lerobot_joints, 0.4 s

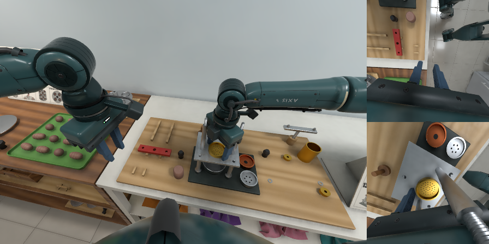R joints 93 42 -101 113 -91 80 -43, 409 -148 134, 0 0 -100, -91 -41 0, 66. L joints 100 44 -87 125 101 -94 -35, 347 139 242, 1 0 -100, -90 44 -1, 28. Torso joints 406. Base. Camera 112 -7 539, 73 -7 -68, -9 -100 0
{"right_j1.pos": 93.3, "right_j2.pos": 42.0, "right_j3.pos": -101.4, "right_j4.pos": 113.2, "right_j5.pos": -91.4, "right_j6.pos": 80.3, "right_j7.pos": -43.2, "right_grip.pos": 60, "left_j1.pos": 100.0, "left_j2.pos": 44.5, "left_j3.pos": -86.5, "left_j4.pos": 125.3, "left_j5.pos": 101.5, "left_j6.pos": -94.1, "left_j7.pos": -34.8, "left_grip.pos": 25, "t1.pos": 405.8, "forward.pos": 0.0, "left.pos": 0.0, "turn_left.pos": 0.0}

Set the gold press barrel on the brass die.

{"right_j1.pos": 100.4, "right_j2.pos": 42.5, "right_j3.pos": -98.3, "right_j4.pos": 113.4, "right_j5.pos": -83.5, "right_j6.pos": 85.5, "right_j7.pos": -44.1, "right_grip.pos": 60, "left_j1.pos": 100.1, "left_j2.pos": 44.5, "left_j3.pos": -86.4, "left_j4.pos": 125.2, "left_j5.pos": 101.6, "left_j6.pos": -94.2, "left_j7.pos": -34.8, "left_grip.pos": 25, "t1.pos": 404.7, "forward.pos": -0.2, "left.pos": 0.2, "turn_left.pos": 0.0}
